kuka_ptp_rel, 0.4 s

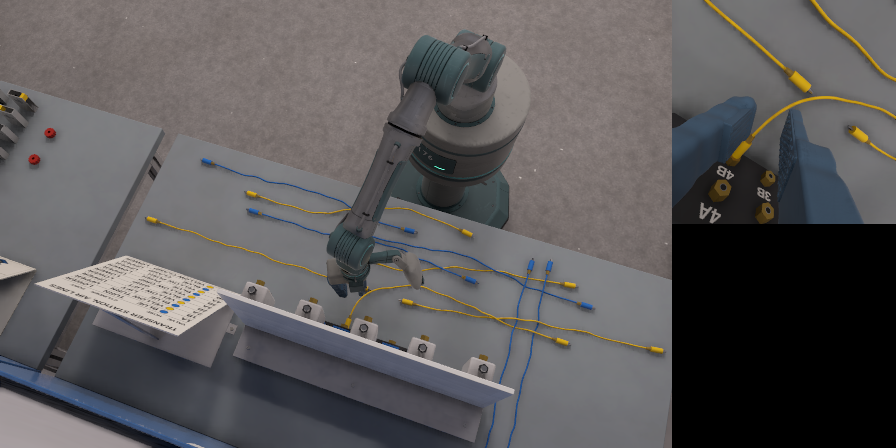R joints -7 38 86 5 54 -38, 652 91 85, 3 8 -100, -67 74 4, 26. Torso joints 85. Base. Camera 946 328 1437, -27 -26 -93, -60 80 -5

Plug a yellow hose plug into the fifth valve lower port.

PTP_REL {A1 0.67, A2 1.04, A3 -1.15, A4 -0.13, A5 3.43, A6 -16.66}
